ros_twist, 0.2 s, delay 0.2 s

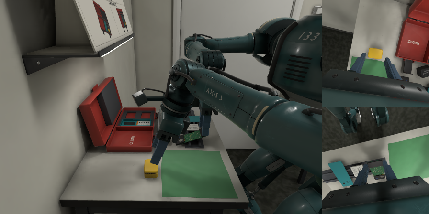R 357 44 55, 0 0 -100, 0 100 0, 41. L 503 184 69, 34 0 -94, 0 -100 0, 54. Base. Camera 480 592 378, 2 -91 -42, -100 -2 -1

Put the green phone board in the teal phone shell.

right_twist: {linear: {x: 0.115, y: -0.074, z: 0.008}, angular: {x: 0.00, y: 0.00, z: 0.00}}
right_gripper: {position: 0.035}
left_twist: {linear: {x: 0.000, y: 0.000, z: 0.000}, angular: {x: 0.00, y: 0.00, z: 0.00}}
left_gripper: {position: 0.054}
cmd_vel: {linear: {x: 0.000, y: 0.000}, angular: {z: 0.00}}
